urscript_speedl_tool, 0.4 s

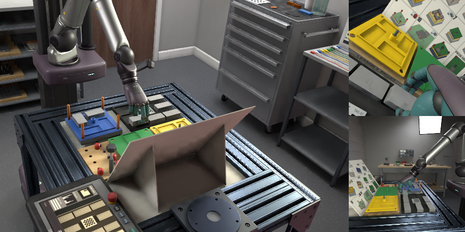R -62 752 1160, 0 100 0, 54 0 -84, 28, tips 15 25 124, 23 68 126, 6 68 125, -10 41 57, -21 41 52. Base. Camera 1643, 5 53 84, 100 -9 0

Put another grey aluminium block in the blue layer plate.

speedl(in_tool([-0.016, -0.006, -0.104, 0.00, 0.00, 0.32]), a=5)
rq_move(220)
set_thumb([-0.002, -0.001, -0.002])
set_index([0.000, 0.000, 0.000])
set_middle([0.000, 0.000, 0.000])
set_ring([0.001, 0.004, -0.001])
set_little([0.000, 0.000, 0.000])
set_base([0.000, 0.000, 0.000])
